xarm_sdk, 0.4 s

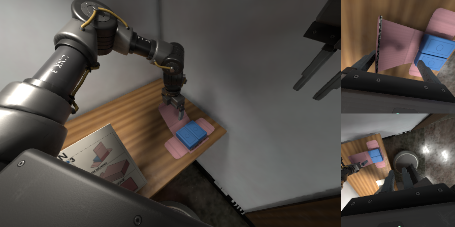R 388 -143 465, 0 0 -100, -52 -85 0, 22. L 553 173 97, 1 0 -100, -52 -86 -1, 110. Base. Head 20 50. Camera 122 27 624, 60 22 -77, 34 -94 0
right.set_servo_cartesian([387.7, -142.6, 465.2, 180.0, -0.1, -31.4])
right.set_gripper_position(169)
left.set_servo_cartesian([553.3, 173.2, 97.4, -179.7, -0.3, -31.2])
left.set_gripper_position(850)
base.move(0.0, 0.0, 0.0)
head.move(20.0, 50.4)

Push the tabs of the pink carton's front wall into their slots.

right.set_servo_cartesian([387.7, -143.1, 465.2, 180.0, -0.1, -31.4])
left.set_servo_cartesian([523.1, 127.0, 144.4, -179.9, -0.1, -31.2])
